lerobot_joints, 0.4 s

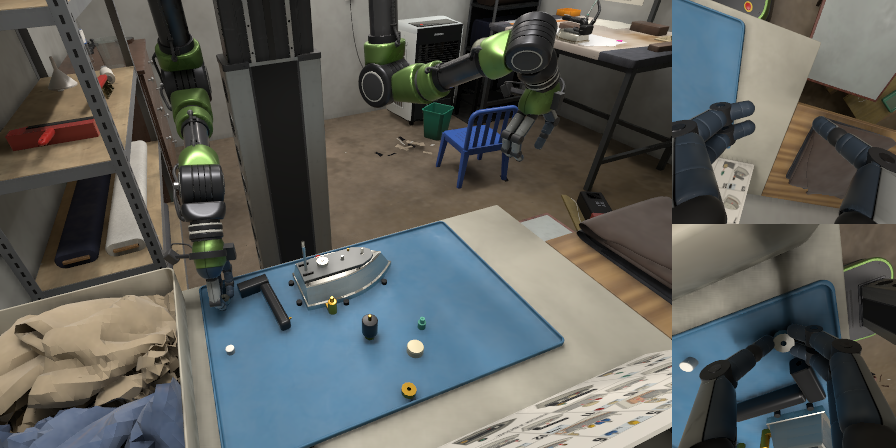R joints 4 -26 107 -10 -43 -164, 345 -250 822, -1 1 -100, -97 25 2, 14, tips 0 -19 145, 12 12 146, -12 13 146. L joints 23 -3 121 -41 -105 -116, 380 421 1018, 0 0 -100, -20 98 0, 60, tips 0 39 137, 12 -38 138, -12 -38 138. Torso joints 749. Base. Camera 975 -219 1419, -76 26 -59, 36 93 -4
{"right_j1.pos": 3.8, "right_j2.pos": -26.4, "right_j3.pos": 107.2, "right_j4.pos": -9.8, "right_j5.pos": -42.5, "right_j6.pos": -164.3, "right_grip.pos": 11, "right_thumb_x.pos": 0.0, "right_thumb_y.pos": -18.7, "right_thumb_z.pos": 144.9, "right_index_x.pos": 11.5, "right_index_y.pos": 12.2, "right_index_z.pos": 146.0, "right_middle_x.pos": -11.5, "right_middle_y.pos": 12.7, "right_middle_z.pos": 146.3, "left_j1.pos": 22.7, "left_j2.pos": -2.7, "left_j3.pos": 120.8, "left_j4.pos": -40.6, "left_j5.pos": -104.6, "left_j6.pos": -116.5, "left_grip.pos": 47, "left_thumb_x.pos": 0.0, "left_thumb_y.pos": 39.1, "left_thumb_z.pos": 136.7, "left_index_x.pos": 11.5, "left_index_y.pos": -37.9, "left_index_z.pos": 138.0, "left_middle_x.pos": -11.5, "left_middle_y.pos": -37.9, "left_middle_z.pos": 138.0, "t1.pos": 748.9, "forward.pos": 0.0, "left.pos": 0.0, "turn_left.pos": 0.0}

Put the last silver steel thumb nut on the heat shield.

{"right_j1.pos": 3.7, "right_j2.pos": -26.7, "right_j3.pos": 108.9, "right_j4.pos": -9.7, "right_j5.pos": -44.3, "right_j6.pos": -164.4, "right_grip.pos": 0, "right_thumb_x.pos": 0.0, "right_thumb_y.pos": -9.2, "right_thumb_z.pos": 141.9, "right_index_x.pos": 11.5, "right_index_y.pos": 6.0, "right_index_z.pos": 143.8, "right_middle_x.pos": -11.5, "right_middle_y.pos": 4.6, "right_middle_z.pos": 143.2, "left_j1.pos": 22.7, "left_j2.pos": -2.7, "left_j3.pos": 120.8, "left_j4.pos": -40.6, "left_j5.pos": -104.6, "left_j6.pos": -116.5, "left_grip.pos": 47, "left_thumb_x.pos": 0.0, "left_thumb_y.pos": 39.2, "left_thumb_z.pos": 136.8, "left_index_x.pos": 11.5, "left_index_y.pos": -37.3, "left_index_z.pos": 137.6, "left_middle_x.pos": -11.5, "left_middle_y.pos": -37.3, "left_middle_z.pos": 137.7, "t1.pos": 748.9, "forward.pos": 0.0, "left.pos": 0.0, "turn_left.pos": 0.0}
